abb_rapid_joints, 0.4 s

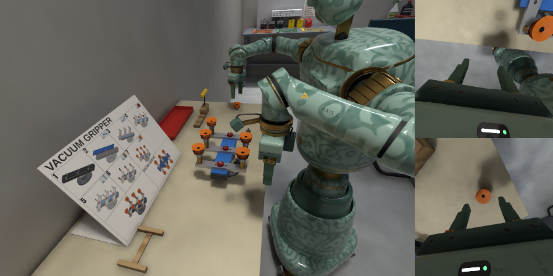R joints 89 78 -81 124 -128 110 45, 393 -356 93, 0 0 -100, -57 -82 0, 64. L joints 142 82 -118 129 144 -119 68, 356 357 183, 0 -1 -100, -33 -94 1, 64. Torso joints 285. Base. Camera 466 777 566, 8 -83 -55, -100 -5 -7
T_ROB_R: MoveAbsJ [89.0,78.3,-80.8,124.1,-128.0,109.8,45.2], vmax, fine, tool0;
T_ROB_R: g_MoveTo 63.6;
T_ROB_L: MoveAbsJ [141.6,82.0,-118.2,129.4,143.8,-119.4,68.3], vmax, fine, tool0;
T_ROB_L: g_MoveTo 64.4;
Set_torso [285.2];
Set_base [0.0,0.0,0.0];

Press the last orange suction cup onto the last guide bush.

T_ROB_R: MoveAbsJ [87.0,77.9,-81.2,124.0,-128.5,107.5,47.1], vmax, fine, tool0;
Set_base [-0.1,0.0,0.0];
